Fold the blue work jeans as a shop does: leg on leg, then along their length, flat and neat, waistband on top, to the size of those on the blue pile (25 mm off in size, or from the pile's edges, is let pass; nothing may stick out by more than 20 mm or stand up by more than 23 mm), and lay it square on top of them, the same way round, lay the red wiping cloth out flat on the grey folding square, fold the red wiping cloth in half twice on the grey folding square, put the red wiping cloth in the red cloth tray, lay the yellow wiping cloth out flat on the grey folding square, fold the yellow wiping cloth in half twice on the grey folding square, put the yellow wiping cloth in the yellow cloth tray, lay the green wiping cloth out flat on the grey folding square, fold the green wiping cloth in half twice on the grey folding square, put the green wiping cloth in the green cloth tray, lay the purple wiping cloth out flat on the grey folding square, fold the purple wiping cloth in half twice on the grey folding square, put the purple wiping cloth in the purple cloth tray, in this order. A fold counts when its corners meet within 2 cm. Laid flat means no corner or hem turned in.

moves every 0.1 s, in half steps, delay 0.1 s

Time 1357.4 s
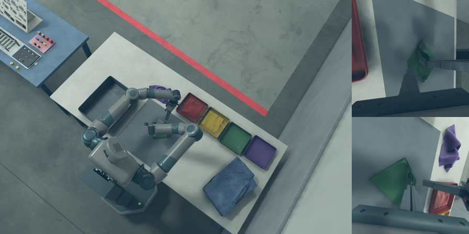C570 R497999423526588538551453572003e547925378 L503999439473587458454450427000e438960456

L500514470
L496514469
L493514469
L490514472
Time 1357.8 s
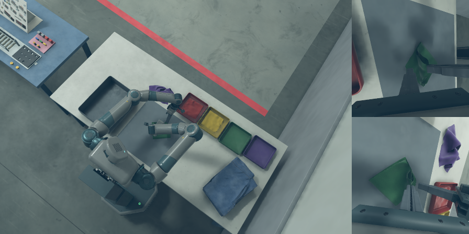C570 R497999423526588538551453572003e547925378 L504999434471587459451450429000e441961454

L490512478
L491510483
L492508488
L492508490
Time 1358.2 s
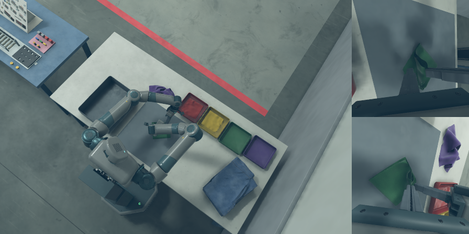C570 R497999423526588538551453572003e547925378 L503999430472587459451450429000e439962455

L493506493
L494504495
hold
hold
